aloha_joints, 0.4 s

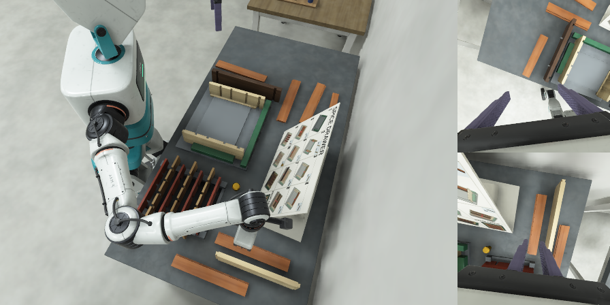R joints 110 79 -98 80 -88 102 30, 415 -557 147, -1 1 -100, -49 -87 -1, 31. L joints -33 136 51 91 127 -96 35, 441 289 294, 0 0 -100, 0 -100 0, 128. Torso joints 355. Base. Camera 326 -767 1021, 8 50 -86, 99 -15 0
[-0.579, 2.370, 0.896, 1.583, 2.220, -1.677, 0.609, 1.00, 1.914, 1.383, -1.708, 1.392, -1.532, 1.786, 0.525, 0.24, 0.355, 0.000, 0.000, 0.000]

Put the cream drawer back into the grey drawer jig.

[-0.579, 2.370, 0.896, 1.582, 2.220, -1.677, 0.609, 1.00, 1.849, 1.286, -1.705, 1.032, -1.573, 1.729, 0.256, 0.24, 0.355, 0.000, 0.000, 0.000]
